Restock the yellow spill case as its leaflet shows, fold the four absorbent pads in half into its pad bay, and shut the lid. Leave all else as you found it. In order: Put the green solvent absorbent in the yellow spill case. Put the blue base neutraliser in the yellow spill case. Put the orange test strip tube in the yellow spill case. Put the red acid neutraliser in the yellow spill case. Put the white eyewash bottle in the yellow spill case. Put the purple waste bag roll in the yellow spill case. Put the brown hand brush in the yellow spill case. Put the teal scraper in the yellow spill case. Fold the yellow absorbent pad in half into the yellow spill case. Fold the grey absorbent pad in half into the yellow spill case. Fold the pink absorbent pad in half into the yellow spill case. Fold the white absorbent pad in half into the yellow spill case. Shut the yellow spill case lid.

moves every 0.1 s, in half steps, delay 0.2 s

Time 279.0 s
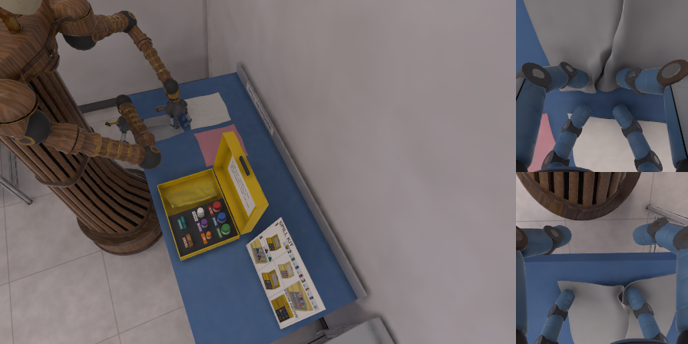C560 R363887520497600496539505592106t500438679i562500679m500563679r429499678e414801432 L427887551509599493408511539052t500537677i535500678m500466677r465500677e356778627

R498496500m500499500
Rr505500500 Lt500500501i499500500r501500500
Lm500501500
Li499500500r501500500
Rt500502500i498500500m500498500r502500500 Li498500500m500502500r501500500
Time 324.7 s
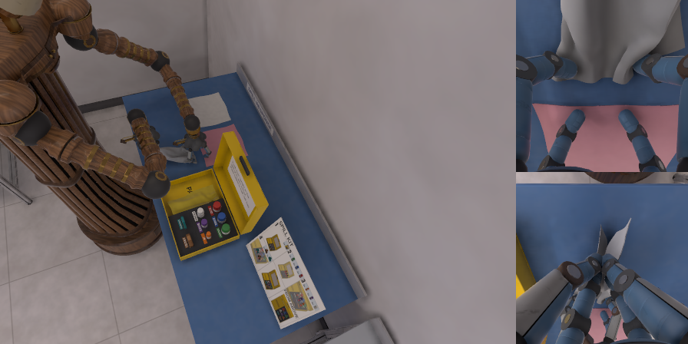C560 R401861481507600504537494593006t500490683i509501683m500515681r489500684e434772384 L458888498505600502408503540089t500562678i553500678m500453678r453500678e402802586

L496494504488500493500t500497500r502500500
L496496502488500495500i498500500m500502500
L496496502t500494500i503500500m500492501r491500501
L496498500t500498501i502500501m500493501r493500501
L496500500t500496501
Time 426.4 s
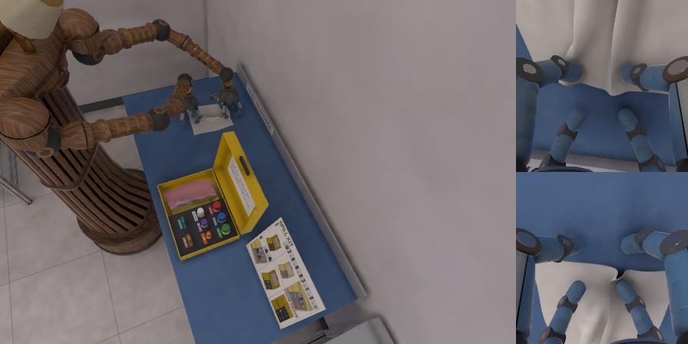C560 R439887559502599486540512591070t500454679i546500679m498544679r454500679e420783471 L502887580511599488409515539070t500544678i546500679m500454679r454500679e401779619

R491498509m503503501 L491498517t500504501
R491498509496500498500m504505501 L493498516498500500500t500505502
R492498507m504506501 L493498516t500506502
R492498507m505507502 L491498513
R493498510m505507502 L491498515500500498500t500506502
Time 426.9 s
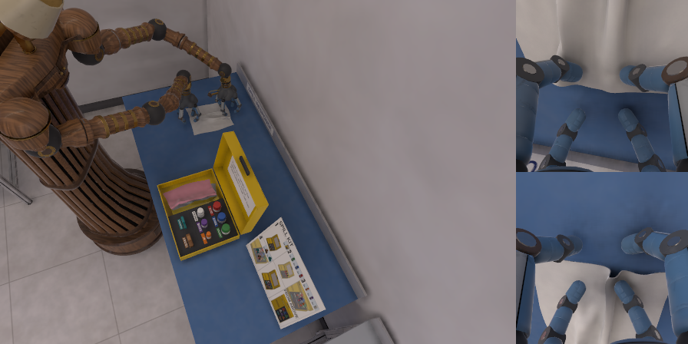C560 R438887562504598479540517590068t500454679i546500679m497541678r454500679e414783480 L500886584513598483409518538069t500543678i546500679m500454679r454500679e396781622

R491500509 L491500515
R491500509m504507502 L491500515e498498502
R491500509m504507502 L491500515t500506501
R491502509m504508502 L493500518
R493502508m504508502 L491500515
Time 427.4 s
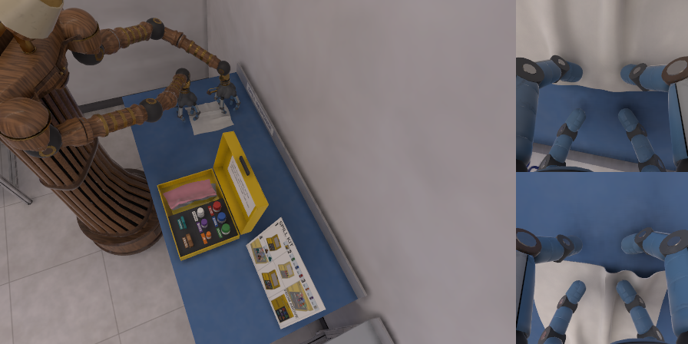C560 R437887564504598479541517590070t500454679i546500679m499543678r454500679e410782483 L498886588513598482409519537071t500544679i546500679m500454679r454500679e394780623

R491500507m504509502 L491502511
R492498505m504510503 L493500508t500505502
R494494500502500502500m504510503 L496496504502500500500t500505502
R498490496506500502500m504510503 L500492500506500502500
R503488488508498503500e529492478 L503488490508500503500
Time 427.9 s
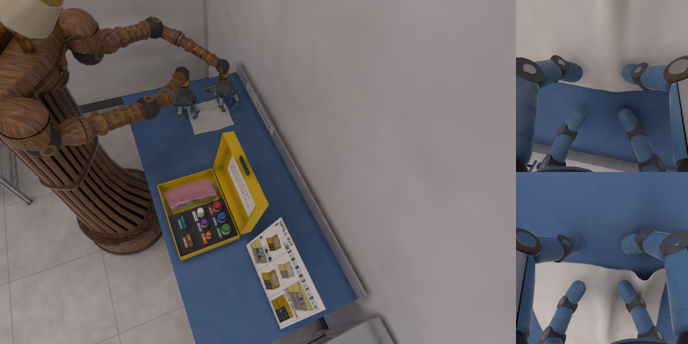C560 R436887567504598479541517590070t500454679i546500679m500544678r454500679e407782486 L497886591513598483409519537072t500546678i546500679m500454679r454500679e392780624

R505488480508500503500m501504501 L505486480508502503500t500501500
R506492476508500505500m498497499 L503490478508502503500t500497499
R503496478508500505500m497494498 L503494478508500503500t500496499
R501498488m497493498 Lt500496499
R498498496
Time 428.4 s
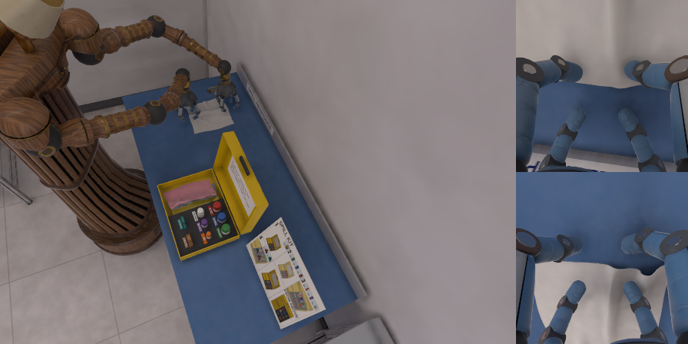C560 R437885565502599485540513591079t500454679i546500679m503553681r454500679e417781477 L498884589511599488409514538076t500550680i546500679m500454679r454500679e396777623

hold
hold
R500506500 L498504500
R502512500 L500512502
R500512500 L500512502
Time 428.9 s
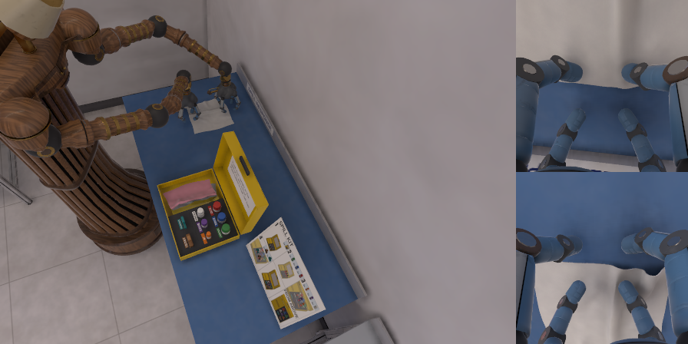C560 R437885563501599487540511591072t500454679i546500679m500546679r454500679e419781474 L498884588510599490409513539072t500546679i546500679m500454679r454500679e397777623

R498506500 L498506500
R498502500 L496502498
R498502498 L498502496
R498502494 L500502494
R499502492m500502501 L501500492500500500500
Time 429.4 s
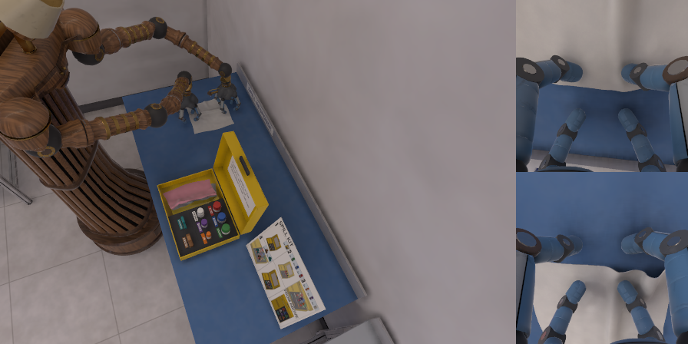C560 R438887564501599487540511591071t500454679i546500679m500544678r454500679e417783476 L499887589510599490409513539071t500545679i546500679m500454679r454500679e397778622

R501500488 L503500488e512500493
R501500486m500502501 L503500484
R503502482 L503500482
R503502482m499500501 L501500484
R503504482m497499501 L503500486
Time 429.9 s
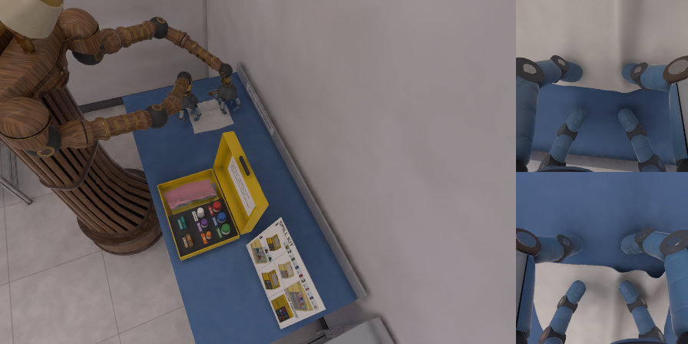C560 R438887563501599488540510591073t500454679i546500679m501547679r454500679e418783474 L499887588509599491409512539072t500546679i546500679m500454679r454500679e399777621

R503504482m496498501 L503500486
R503504480m495496500 L503500484
R505504478m494495500 L505500484
R505504478m493494499 L505500484
R505504482m493495499 L503500484
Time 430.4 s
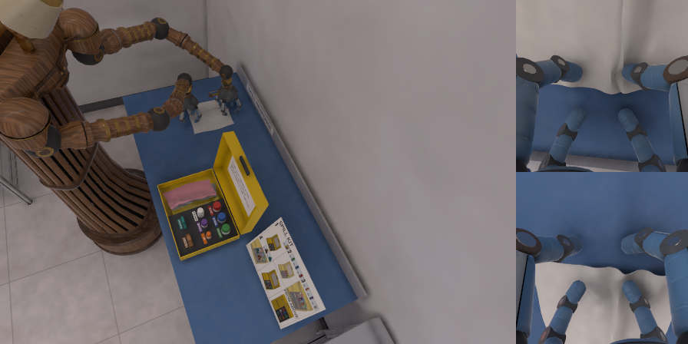C560 R439887561501599489539510591076t500454679i546500679m504550680r454500679e421783470 L500887585509599491409512539072t500546679i546500679m500454679r454500679e401778620

R503504484m494495499 L501500486
R503502488 L501500490
Lt500499500
hold
R498500494m497499500
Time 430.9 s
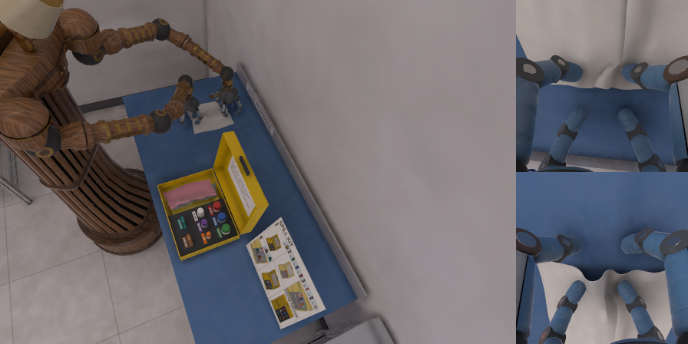C560 R440887557501599488540510591071t500454679i546500679m499545678r454500679e423783468 L501887582509599491409512539073t500546679i546500679m500454679r454500679e402778619

Lt500498500
Rm499500501
hold
R500496496m499501501 L498496496
R500490496m500501501e495492510 L498488496
R498480496m500501500e499488508 L500478498
R498468498m501501500e504484504 L498468498t500501500
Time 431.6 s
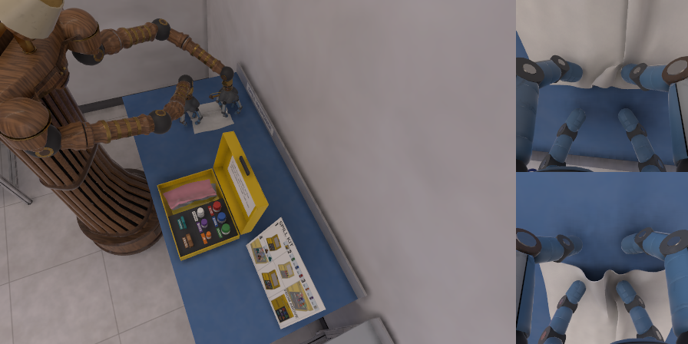C560 R440887557501599488540511591071t500454679i546500679m498544679r454500679e423783468 L501886582509599491409512539071t500545679i546500679m500454679r454500679e402778619

R501468488m502501499e510486495 L499466486
R510470475e515490481 L504470472
R521478457e522492465 L511480455
R530488442500500502500e527496454 L516488439
R534498434e527500448 L518498433
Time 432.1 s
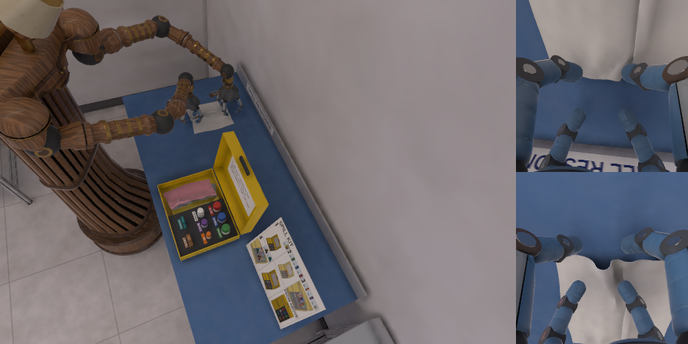C560 R442880554501599487540511591072t500454679i546500679m500546679r454500679e427779464 L502879578510599490409513539072t500546679i546500679m500454679r454500679e402775620

R534504434e523502449 L518504431
R528512442 L514512437
R523522451 L511518449
R514528467 L508524464e526516472
R509526481 L503524478
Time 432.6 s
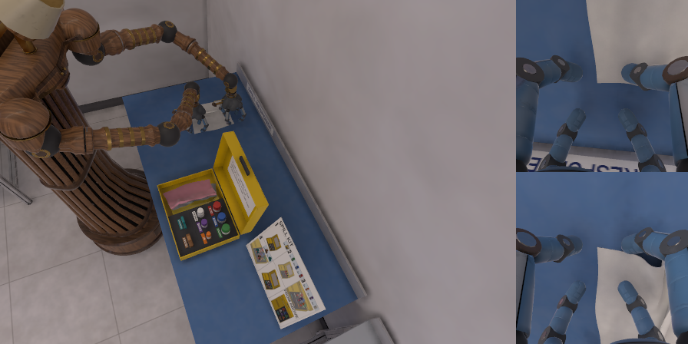C560 R451881537501599488540511591072t500454679i546500679m500546679r454500679e434779449 L507881561509599491409512539072t500546679i546500679m500454679r454500679e411776613

R505520490 L501520490
R500514496 L498514494
R496508500 L498506496
L498502498
R498502494m501501501 L500502494
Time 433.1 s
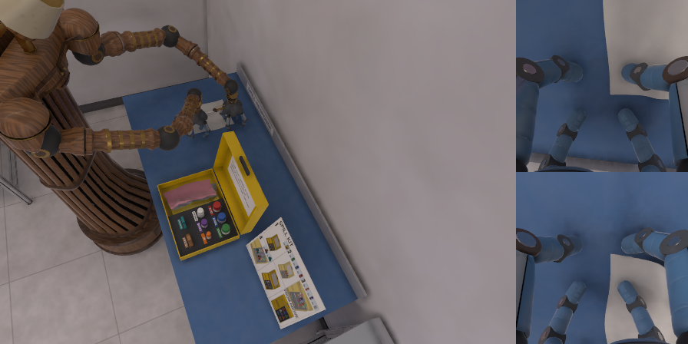C560 R454887534500599487540512591071t500454679i546500679m499545678r454500679e434782446 L509887557510599490409513539072t500546679i546500679m500454679r454500679e415779609

R501502490 L501502490
R503502484 L503502482
R505502478m500501501 L508502476
R508502474 L508502472
R508502474m497500501 L508502472
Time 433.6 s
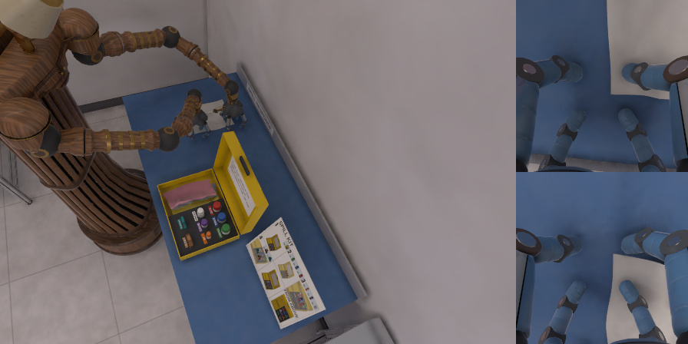C560 R454887533501599488540511591073t500454679i546500679m502547678r454500679e435783444 L509887555509599491409512539073t500547679i546500679m500454679r454500679e416780608

R508502474e503500492 L508502474
R506504474m495499501e504494494 L508502474t500498500
R506504474e503498492 L508502472
R508504472m494498501 L506502472
R508504470m493498501 L506502474t500498500
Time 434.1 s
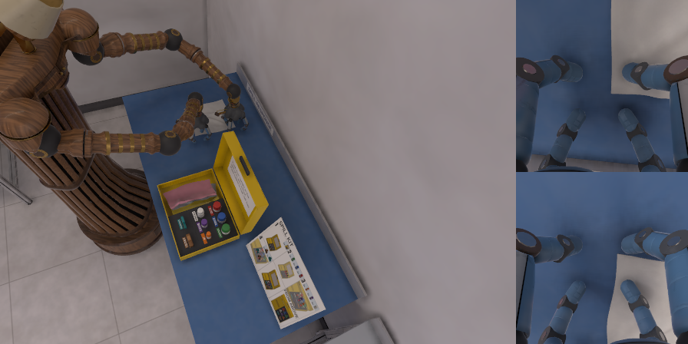C560 R456887527501599489539510591074t500454679i546500679m503547679r454500679e437782439 L512887549509599491409512539073t500547679i546500679m500454679r454500679e420780604

R508502472m493498500 L506502474t500498500
R506504474 L506502476
R505504480m495498500 L505502482t500498500e511500489
R501500486 L503498488e509498493
R501496490 L498494494
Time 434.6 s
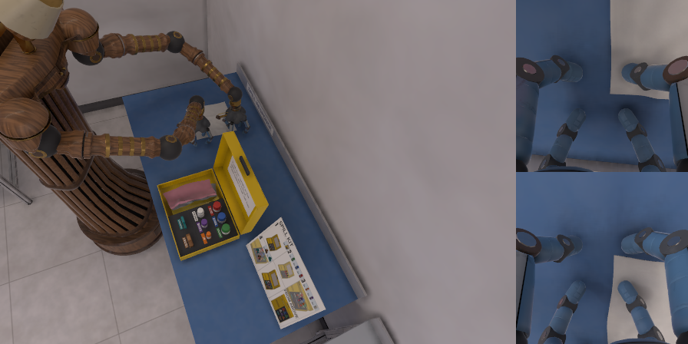C560 R458887522501599489539510591072t500454679i546500679m499546679r454500679e438782433 L514887544509599491409512539072t500546679i546500679m500454679r454500679e423781600

R498488498 L496488502
R493480508 L493480512
R482476527m503500499 L488476529t500501500
R471480546m504501499e489492549 L481480553
R462488566e482494569 L473488572
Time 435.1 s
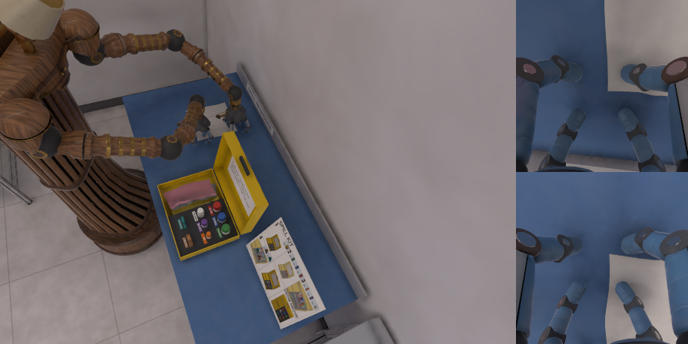C560 R458884522500599487540511591071t500454679i546500679m496545679r454500679e439781433 L514884545510599491409513539071t500544679i546500679m500454679r454500679e422779602

R457494577e473500576 L471494584
R455498579e467506582 L470498586
R455502577e463504580 L475502583
R460506566 L478506569
R471508550 L480508555
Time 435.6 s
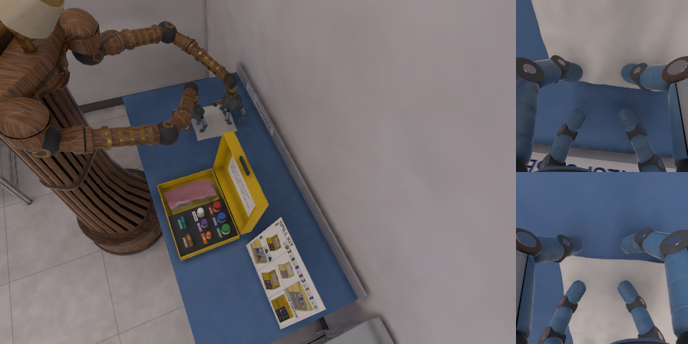C560 R448883542500599487540512591072t500454679i546500679m500546678r454500679e433780450 L507882566510599490409513539072t500545679i546500679m500454679r454500679e411777613

R482504529 L488506533
hold
L498498498
hold
hold
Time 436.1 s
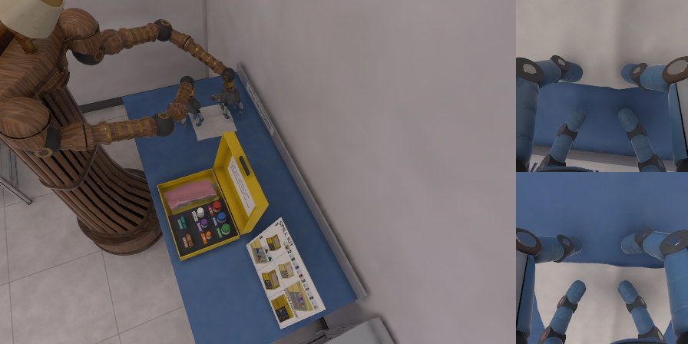C560 R443884551500599487540512591072t500454679i546500679m500546678r454500679e427781462 L504884577510599490409513539072t500545679i546500679m500454679r454500679e405778617

R498502498 L503498492
R502504494 L511498483e527500482
R505506490 L513502481
R503508490 L507506486
R498508494 L501508490
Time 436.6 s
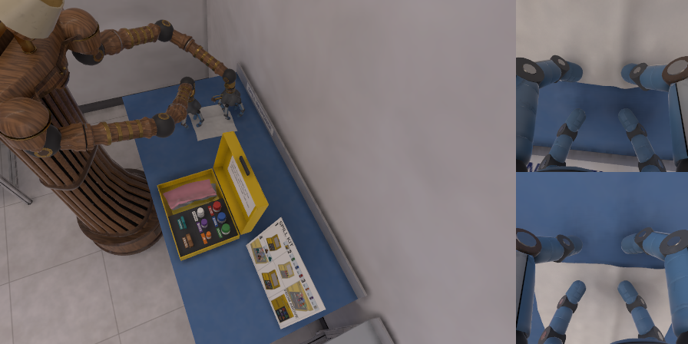C560 R443885551500599487540512591072t500454679i546500679m500546678r454500679e427781462 L506885575510599490409513539072t500545679i546500679m500454679r454500679e407778616

R498506498 L498506498
R498504498 L496504500
R496502498 L496502500
R498502496 L498500496t500501500
R498502494m501501501 L501500492
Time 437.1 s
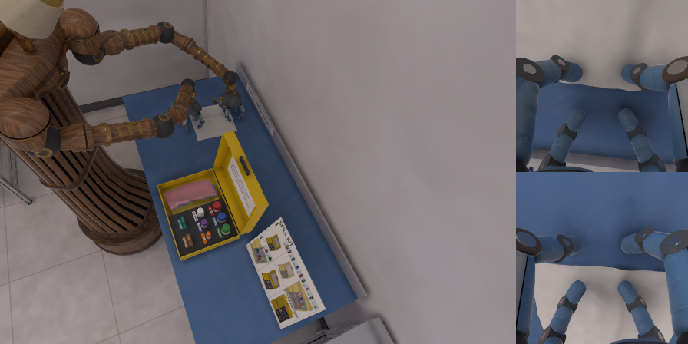C560 R444887550500599487540512591072t500454679i546500679m500545678r454500679e427783461 L506887574510599490409513539071t500545679i546500679m500454679r454500679e408779615

R501502490 L501500490
R503502486 L501500488
R503502482 L503502486
R503502482 L503502484
R503504482498500500500m497498500 L503502480
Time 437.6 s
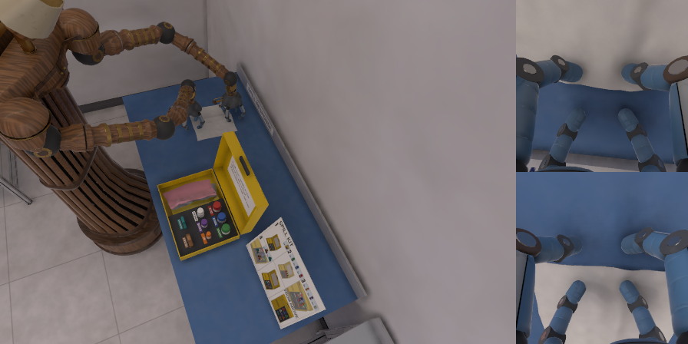C560 R444887549501599488540511591074t500454679i546500679m502548679r454500679e428783460 L507887572509599491409512539072t500546679i546500679m500454679r454500679e409779614

R505504482m497497500 L503502480
R505504482m496496500 L503500484
R503504486m495496500 L501500486
R501504490m495496500
Rm494496500 Lt500499500
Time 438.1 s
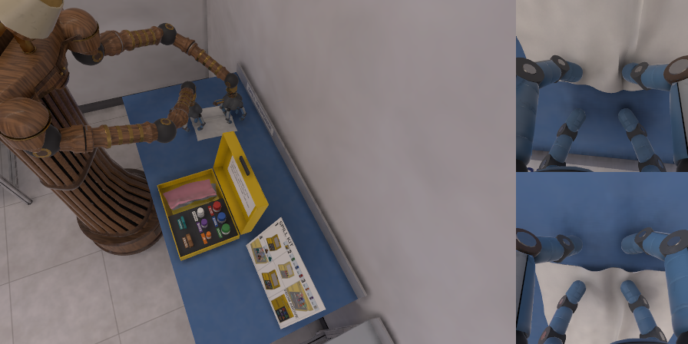C560 R445887546501599489539510591074t500454679i546500679m503548679r454500679e430783456 L508887569509599491409512539073t500547679i546500679m500454679r454500679e411779612

Lt500498500
hold
R501502492m495497500
L500500494
R501502490 L501500490
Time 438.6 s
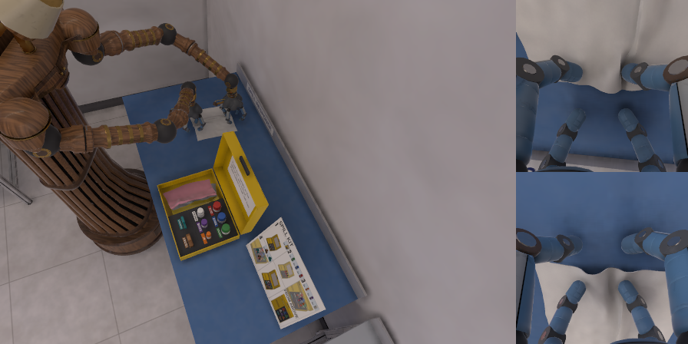C560 R445887546501599489539510591072t500454679i546500679m500545679r454500679e430783456 L508887569509599491409512539072t500546679i546500679m500454679r454500679e411779612

R503502486 L503500488
R505502482m498500501 L503500484
R507502480 L503500480
R507502478e502496496 L506500476
R506504476m498500500 L506500476
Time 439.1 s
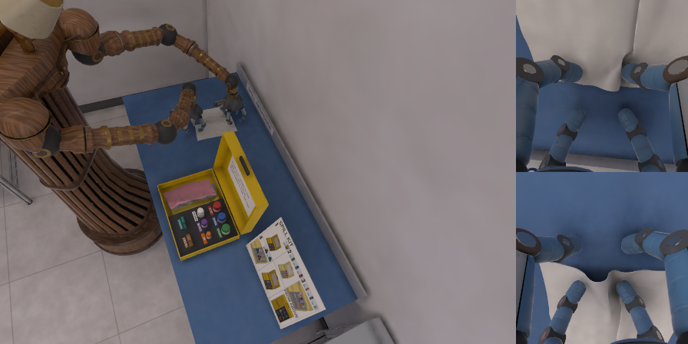C560 R446887544501599488539510591071t500454679i546500679m499544679r454500679e430783454 L509887567509599491409512539072t500546679i546500679m500454679r454500679e412779611

R506504476 L506500476
R508504476 L505500478t500498500
R507504478 L503500482e511500491
R503504484 L503502486
hold
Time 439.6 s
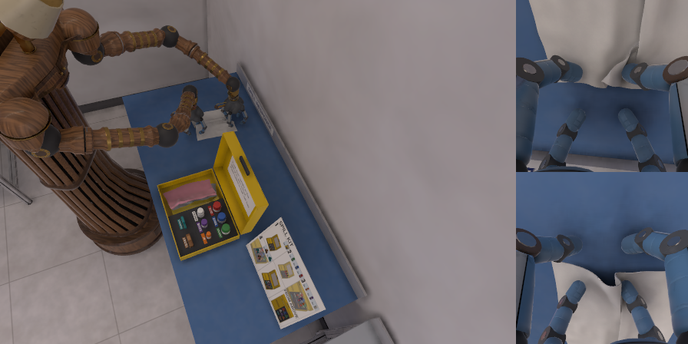C560 R448887539501599489539510591072t500454679i546500679m500546679r454500679e433782450 L511887563509599491409512539072t500546679i546500679m500454679r454500679e414780609

hold
L498500494
Lt500499500
R498502494 L498500496
R496496498 L496494500
R496486504 L494486506
R495472512 L491472509
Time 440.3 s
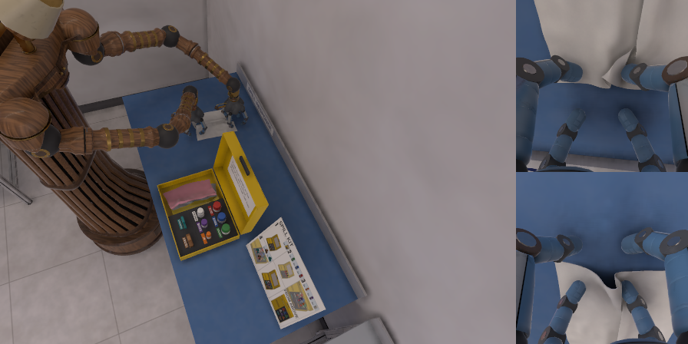C560 R448887539501599489539510591072t500454679i546500679m500546679r454500679e433782449 L511887562509599491409512539071t500545679i546500679m500454679r454500679e415779608

R493464518m501500500 L487462511t500501500
R491462521m502501500 L481458517
R490466529e490480537 L476464527
R487478541498500500500 L472478536498500500500
R485494551496500498500m501500500 L467492544496500500500
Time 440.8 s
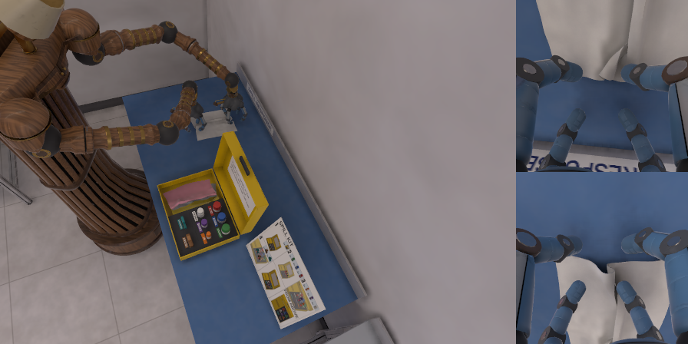C560 R447880542501599487540511591071t500454679i546500679m498545679r454500679e433780452 L508880565510599491409513539072t500545679i546500679m500454679r454500679e411776613

R485510551494500496500 L465510548494500498500e456510527
R487520545492500495500 L467522542492500497500e459516521
R490530529494500496500 L476530527494500498500
R495532514496500496500 L487530511496500498500
R498528502 L494526502
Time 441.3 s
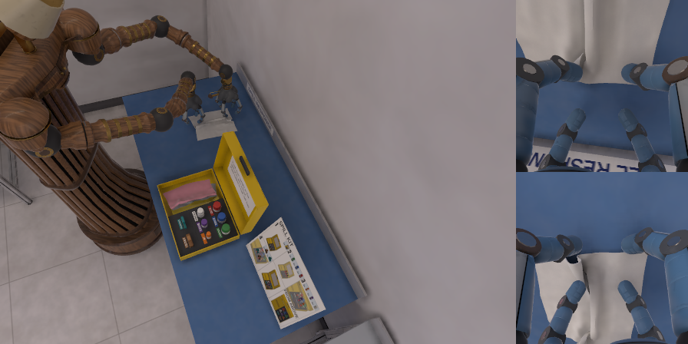C560 R444880555502598483540515590072t500454679i546500679m500546679r454500679e423779469 L500880577512598486409516538072t500546679i546500679m500454679r454500679e400776621

R498518498 L498518498
R498510496 L498512498
R496504498 L496504500
R496504502502500500500 L496502504
R494504506m500501500 L493502510502500500500
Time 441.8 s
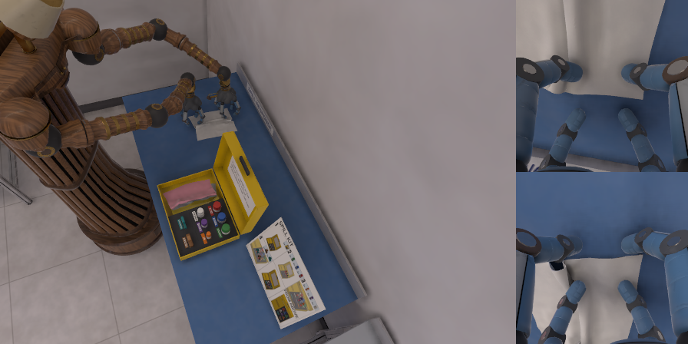C560 R444887557504598481540516590071t500454679i546500679m500545679r454500679e418782475 L499886578512598485409517538071t500545679i546500679m500454679r454500679e398780621

R491502511502500502500m501503501 L493502516t500502501
R489502519 L491500519502500500500t500503501
R489500521502500502500m503505502 L488500523504500500500t500505501
R487500519i501501500m503507502 L488500525504500500500
R487500519504498500500m504508502 L488500523t500506501e498494504
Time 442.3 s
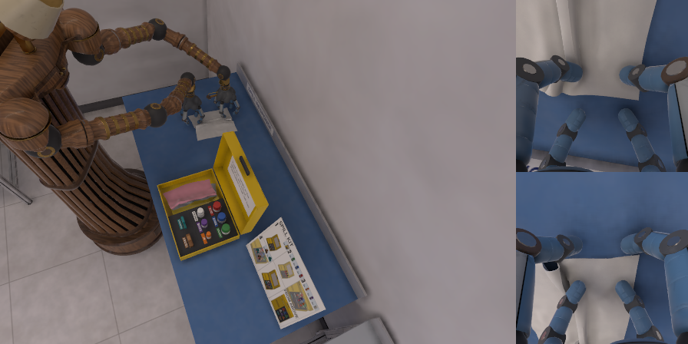C560 R443887560503598483540515590068t500454679i545499679m498542677r454500679e416783477 L498887581512598486409516538069t500543678i546500679m500454679r454500679e397780622

R487500519m504508503 L489500521504500500500
R487502519504500502500m504509503 L491500519t500506502
R487502521m504509503 L489500519504500502500
R487502521m505510503 L489500521
R485502519502498500500m505511503 L489500521504500500500
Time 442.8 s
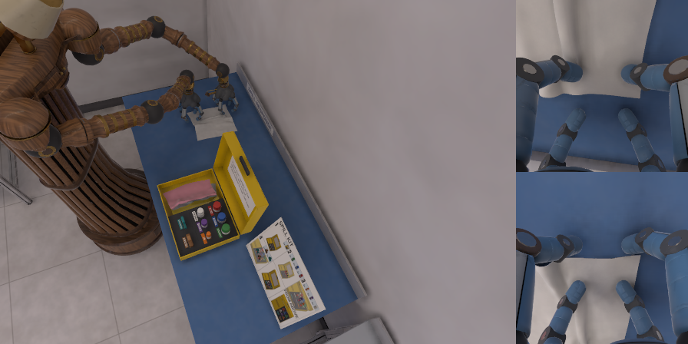C560 R441887566502599485540513591069t500454679i546500679m498542678r454500679e412783481 L496887587511599488409515538071t500545678i546500679m500454679r454500679e395778623

R485502515504498500500 L491500517t500504502
R489500509m505512503 L493498512
R492496503m505512503 L496494506
R492490499500500502500m505512503 L496490504
R494484498m504510503 L496482500
